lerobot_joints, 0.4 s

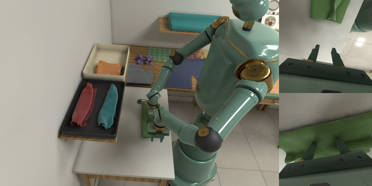R joints 51 0 -96 54 -144 74 41, 400 -2 19, 1 0 -100, 4 -100 0, 64. L joints 62 47 -99 101 83 -77 -6, 371 233 115, 0 0 -100, -100 1 0, 41. Torso joints 497. Base. Camera 491 851 1028, -1 -74 -68, -100 -4 5
{"right_j1.pos": 50.6, "right_j2.pos": 0.4, "right_j3.pos": -95.7, "right_j4.pos": 53.7, "right_j5.pos": -144.2, "right_j6.pos": 73.8, "right_j7.pos": 41.2, "right_grip.pos": 59, "left_j1.pos": 61.5, "left_j2.pos": 46.8, "left_j3.pos": -99.0, "left_j4.pos": 101.4, "left_j5.pos": 83.0, "left_j6.pos": -76.7, "left_j7.pos": -6.1, "left_grip.pos": 37, "t1.pos": 497.5, "forward.pos": 0.0, "left.pos": 0.0, "turn_left.pos": 0.0}

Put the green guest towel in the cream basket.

{"right_j1.pos": 50.3, "right_j2.pos": 0.0, "right_j3.pos": -95.7, "right_j4.pos": 52.8, "right_j5.pos": -144.1, "right_j6.pos": 73.3, "right_j7.pos": 40.9, "right_grip.pos": 52, "left_j1.pos": 61.6, "left_j2.pos": 46.8, "left_j3.pos": -99.0, "left_j4.pos": 101.4, "left_j5.pos": 83.1, "left_j6.pos": -76.7, "left_j7.pos": -6.2, "left_grip.pos": 37, "t1.pos": 497.2, "forward.pos": 0.0, "left.pos": 0.0, "turn_left.pos": 0.0}
